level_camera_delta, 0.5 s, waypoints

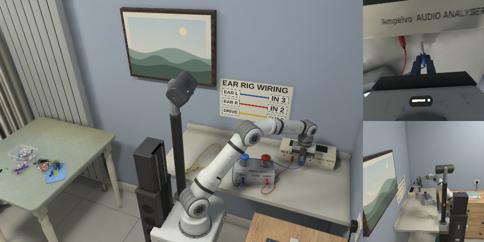R 576 1082 1251, 0 100 0, 91 0 -42, 13. Base. Camera 1144, -3 53 85, 100 6 0

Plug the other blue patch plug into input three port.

R504516513500500500487 B500500500
